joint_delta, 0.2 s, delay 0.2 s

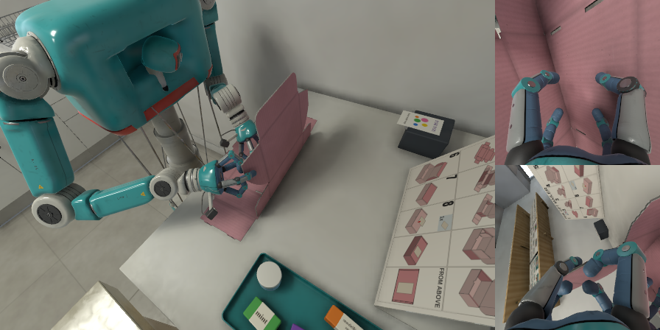R joints 10 29 -36 112 -5 -10 -77, 478 -87 153, 78 63 2, -59 74 -34, 5, tips 0 0 123, 19 0 91, 0 19 91, -19 0 91. L joints 2 -4 -37 114 -19 -80 67, 404 57 35, 64 -13 -76, -67 -59 -46, 72, tips 0 43 123, 43 0 123, 0 -43 123, -43 0 123. Torso joints 502. Base. Camera 720 -349 605, -45 47 -76, 80 59 -11

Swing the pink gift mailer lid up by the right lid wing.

R423450527505394570425498t500503498i500500500m500500500r500500500 L497502499492497508505505t500505500i500500500m500500500r492500500
